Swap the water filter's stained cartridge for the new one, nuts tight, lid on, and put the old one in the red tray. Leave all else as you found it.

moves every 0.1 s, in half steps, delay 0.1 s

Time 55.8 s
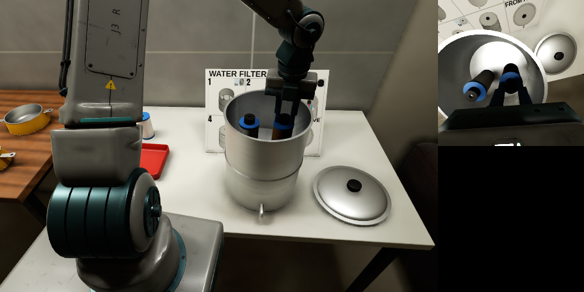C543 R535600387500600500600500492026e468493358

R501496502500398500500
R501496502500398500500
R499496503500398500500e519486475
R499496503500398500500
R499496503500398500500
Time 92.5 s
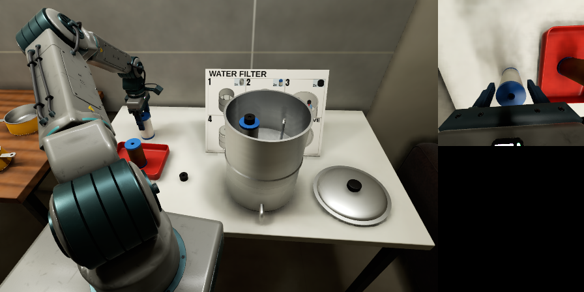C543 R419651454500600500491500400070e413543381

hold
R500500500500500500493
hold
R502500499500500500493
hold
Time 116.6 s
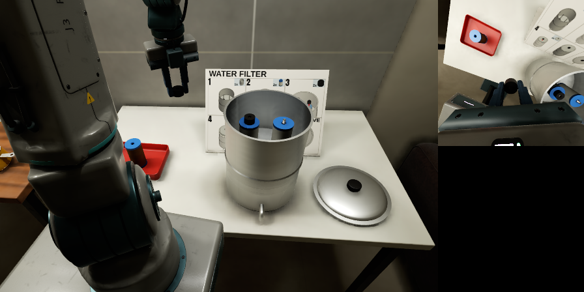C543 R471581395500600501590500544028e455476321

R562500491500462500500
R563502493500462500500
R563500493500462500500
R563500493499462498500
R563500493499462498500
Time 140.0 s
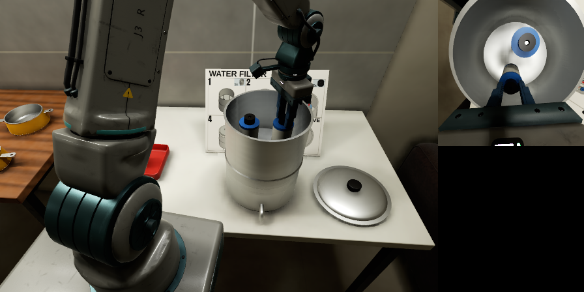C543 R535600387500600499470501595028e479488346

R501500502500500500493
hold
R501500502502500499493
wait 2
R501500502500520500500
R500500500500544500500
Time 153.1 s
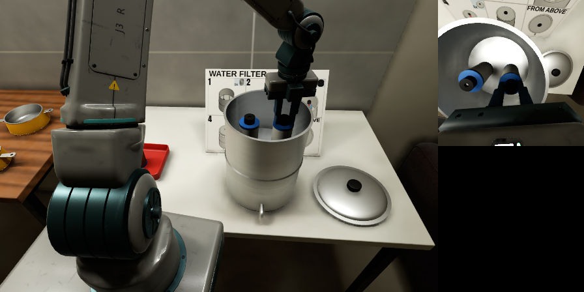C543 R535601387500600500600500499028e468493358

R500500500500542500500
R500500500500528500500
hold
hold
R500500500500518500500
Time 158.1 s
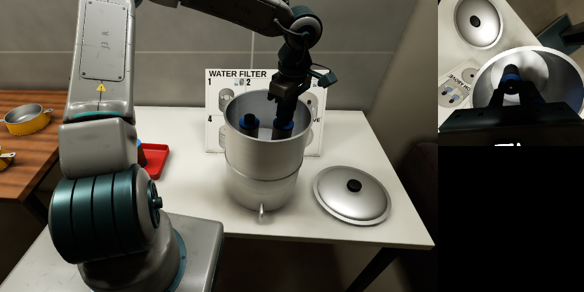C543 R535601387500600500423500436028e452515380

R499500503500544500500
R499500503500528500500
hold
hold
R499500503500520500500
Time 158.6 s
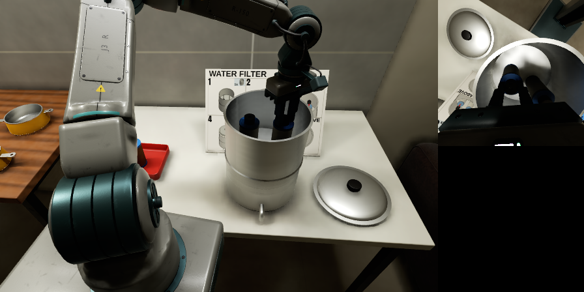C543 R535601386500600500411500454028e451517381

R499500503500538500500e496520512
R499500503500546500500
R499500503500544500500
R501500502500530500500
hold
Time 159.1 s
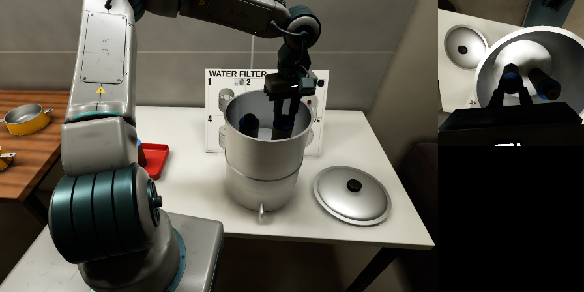C543 R535601387500600500401500486027e450521383

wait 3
R501500497
hold
hold
R501500497500520500500
R501500497500538500500
R502500499500546500500e496522512
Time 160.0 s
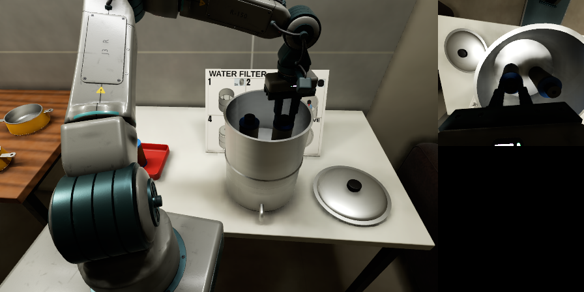C543 R535601387500600500400500497027e450522384

R502500499500544500492
R503500501500530500500
hold
hold
hold
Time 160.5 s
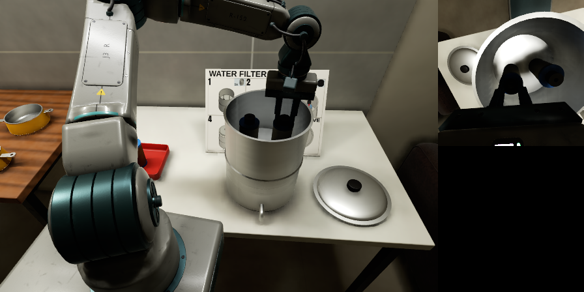C543 R535601387500600500402500521026e449525385

hold
R503502501500504500490
R501502502500508500500
R503502501500512500500
R502502499500514500500
R502502499500514500500
R502502499500512500500
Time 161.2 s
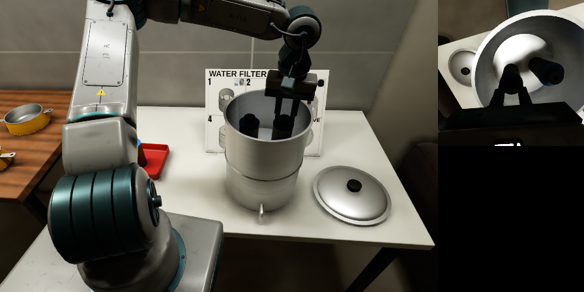C543 R535601387500600500404500527026e449525385

hold
hold
R502502499500506500500
R500502500500508500500
R500502500500512500500
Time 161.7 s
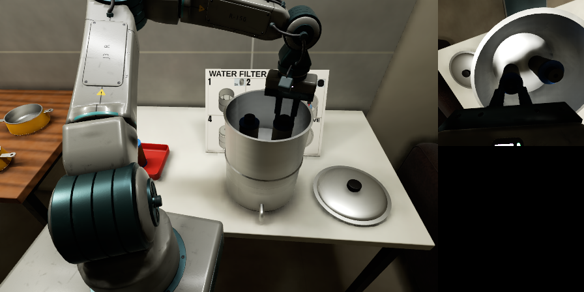C543 R535601387500600500405500531026e449526386

R502502499500516500500
R502502499500516500500
R502502499500516500500
R502502499500514500500
R502502499500512500500
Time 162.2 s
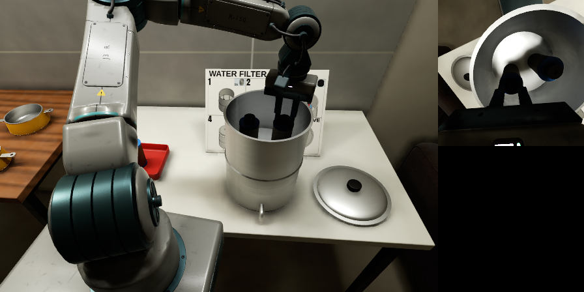C543 R535601387500600500409500540026e449526386

Re499512506
hold
hold
R502502499500504500518
hold
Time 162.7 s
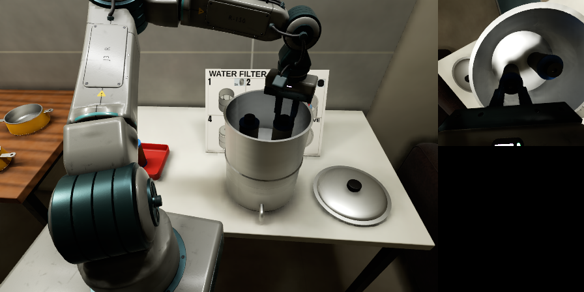C543 R535601387500600500410500543026e449528387

hold
hold
hold
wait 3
R499498503
hold
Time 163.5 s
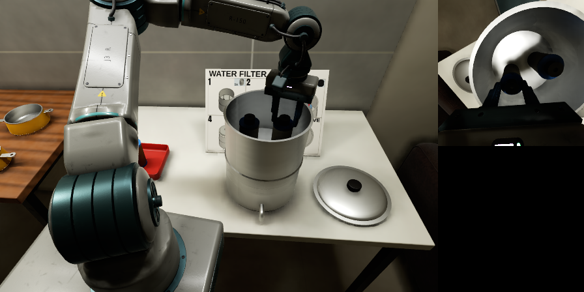C543 R535601387500600500410500544044e449528387

R498500501
hold
hold
R500496500500496500500
R501490502500490500500
R503486501500482500500
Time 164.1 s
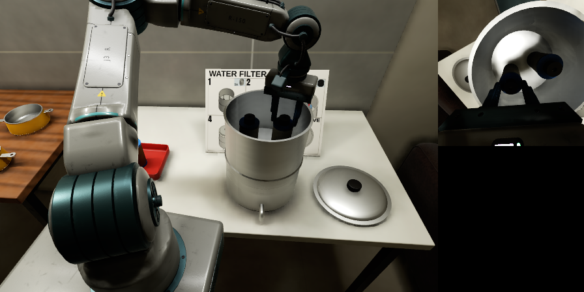C543 R535600387500600500409500542044e448527386

R502482499500476500500
R501476497500470500500
R499470498500466500500
R493472500500464500500
R484476501500462500500
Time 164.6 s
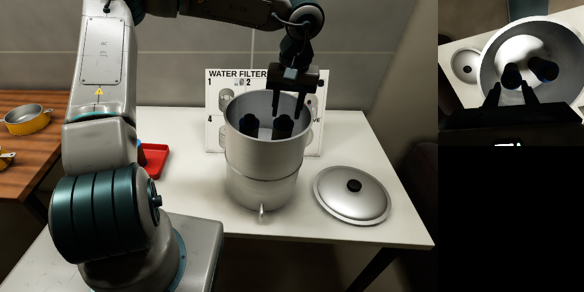C543 R535594387500600500402500517044e448521383

R477486501500462500500e478482486
R472492502500464500500
R471498503498464501500
R469500504500462500500
R471502503500462500500
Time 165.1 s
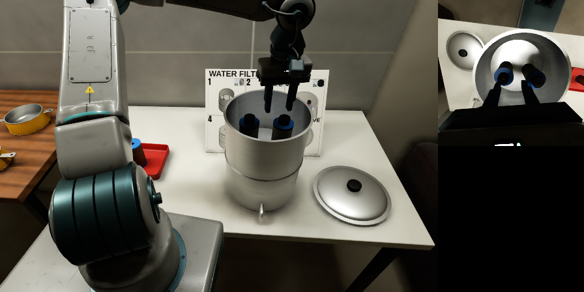C543 R529592387500600500402500483044e442515378

R471502503500464500500
R473500504500464500500e478488486
R471498503500462500500
R471500503500462500500
R471500503500462500500
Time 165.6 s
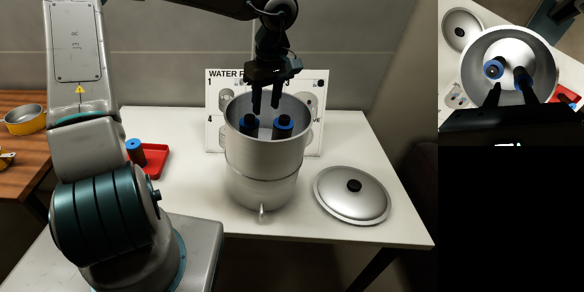C543 R521592388500600500414500450044e436511373

R472502502498464501500
R473502504498464501500
R476508504500466500500
R484512501500470500500e492494491
R492514498500476500500
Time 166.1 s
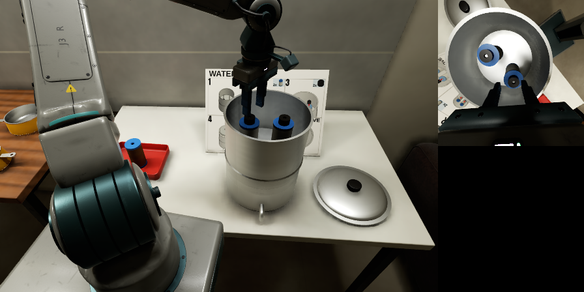C543 R514593389500600500435500424044e433507369

R497514499500482500500
R500510500500486500500
R502508499500490500500
R502504499500494500500
hold
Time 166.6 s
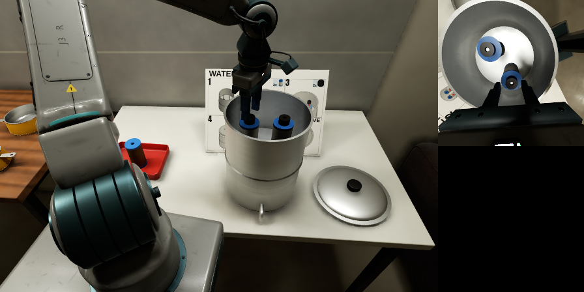C543 R513596389500600500446500416044e434506368

hold
R500500500
R500502500500500500497
R498510501
R497520499
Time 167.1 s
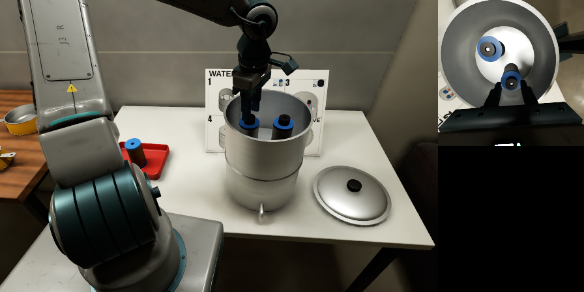C543 R513597389500600500447500415041e434506369

R499522498
R499520498
R500512500
hold
hold
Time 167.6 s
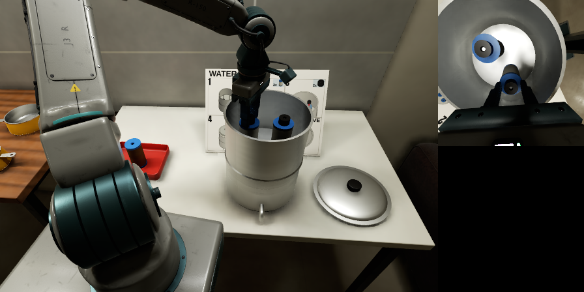C543 R513601389500600500447500415041e434507370

R500498500500500500460
hold
hold
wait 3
R500500500500510500500
R500500500500520500500
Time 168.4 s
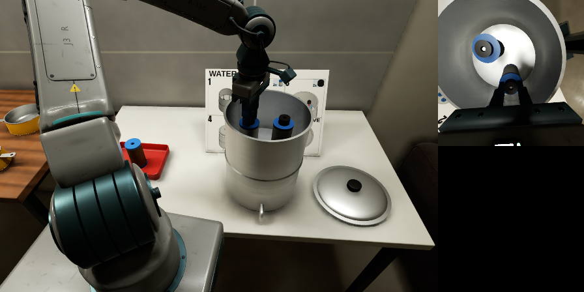C543 R513601389500600500446500416026e434507370

R498500501500526500500
R498500501500524500500e492514510
R498500501500516500500
hold
hold
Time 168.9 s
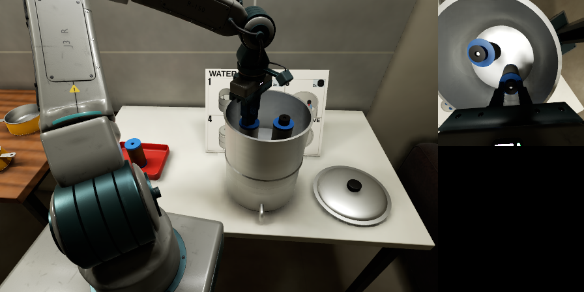C543 R513601389500600500433500425026e433509371

R498500501500512500500
R498500501500522500500
R498500501500526500500
R498500501500526500500
R498500501500518500500
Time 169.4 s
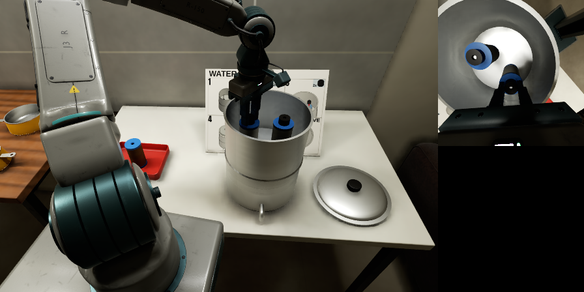C543 R513601389500600500425500434026e432511372

hold
hold
R498500501501506502518
hold
hold
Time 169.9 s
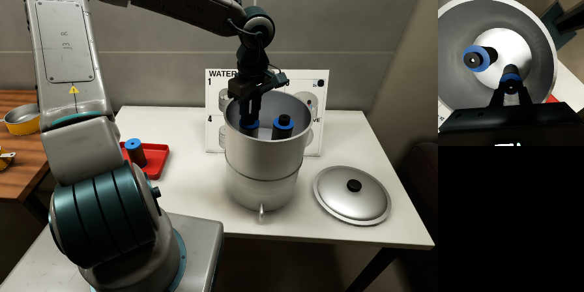C543 R513601389500600500421500438044e432511373

hold
R502500499500500500500
hold
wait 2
R500494500
R500486500
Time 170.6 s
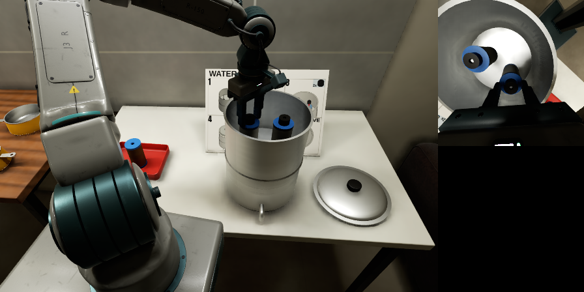C543 R513601389500600500421500439044e432511372

R498476501
R498468501500498500500e492494491
R500460500500490500500
R502454499500480500503
R509452499500472500500
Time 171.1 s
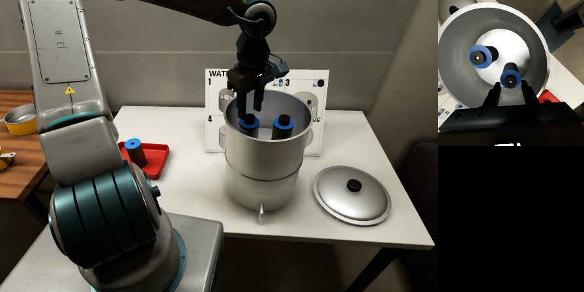C543 R513593389500600500424500435044e431507369

R516456499500466500505
R529468497500464500500
R543480495500464500504
R549488493500464500500
R549494493500464500500e546492503
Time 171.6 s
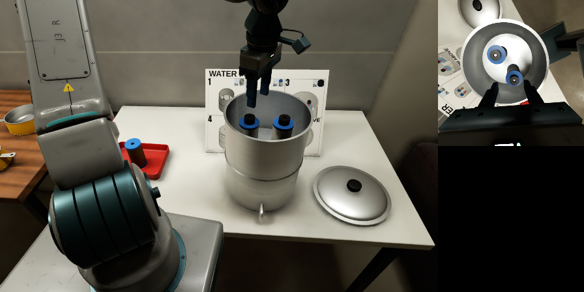C543 R520584388500600500448500414055e440501365

R544496494500468500500
R540498494500472500504
R534498496500476500500
R527498496500482500500
R519498499500486500500
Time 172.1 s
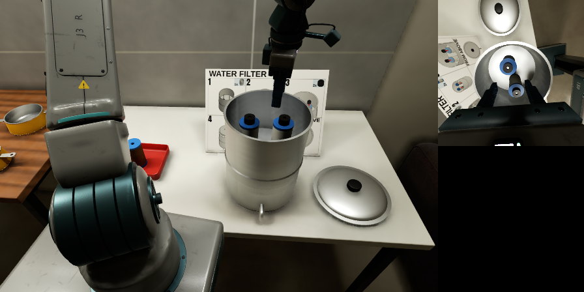C543 R531583387499600500473500404059e450499366

R512498499500490500500
R506498498
hold
R500500500
hold
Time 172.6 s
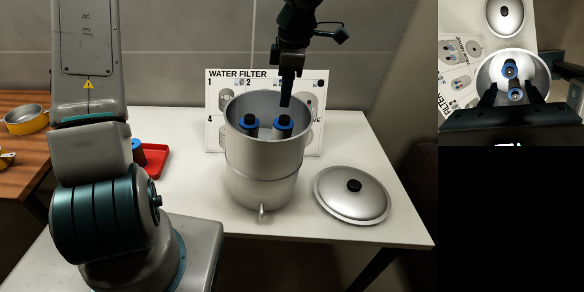C543 R533583387499600500478500402059e452499365

R502500499500498500500
R511500498500494500500
R522500497502490499503
R535500495500482500500
R548500492500476500500
R561500487500470500500e552506505
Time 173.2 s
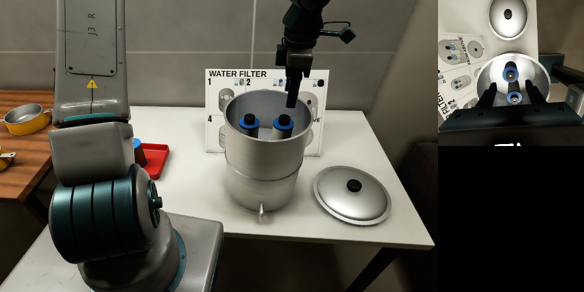C543 R539582386499600500489500401062e458499365

R571500483500464500500e561508504
R575500482500462500500e568508500
R576500484500462500500e568510497
R575500485502460499500e565512496
R573500486502460499500
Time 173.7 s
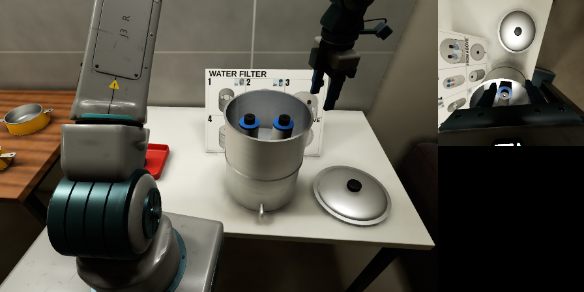C543 R558583382499600500522500402062e476502366

R575500485500462500500
R576500484500462500503
R576502487502462499500
R574504488502462499500
R571512487499462498500
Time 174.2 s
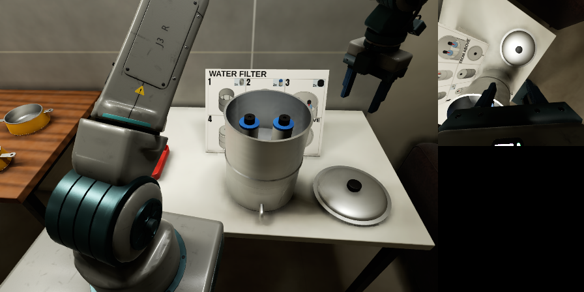C543 R578583378499600500555501417065e495507363

R567526488499462498500e561538494
R555546492502462499500e552540498
R540560494502462499500
R522570497502462499500
R509574496500462500503
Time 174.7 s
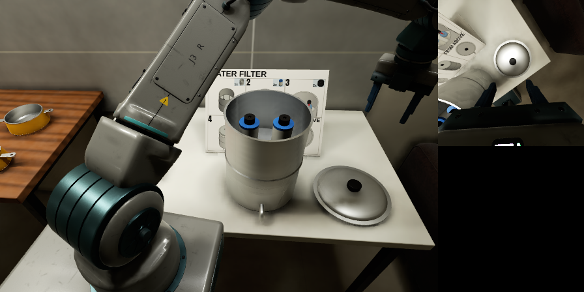C543 R592594376499600500581500442065e508517362

R502574499500462500500
R502574499502462499500
R500574500502464499500
R499576498499468498500e514530510
R500576500499480498500e513534513
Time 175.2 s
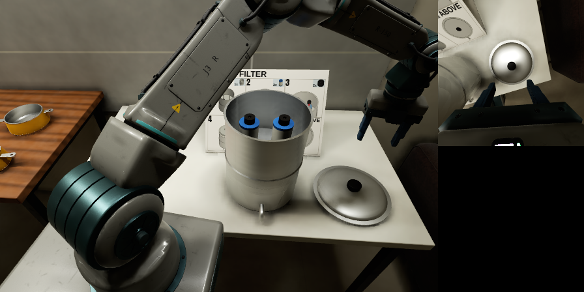C543 R593614376499600500596501473068e513523363

R498576501e515536511
R499576498e517536510
R496576498e516536509
R497570499e515536507
R502560499e515534504
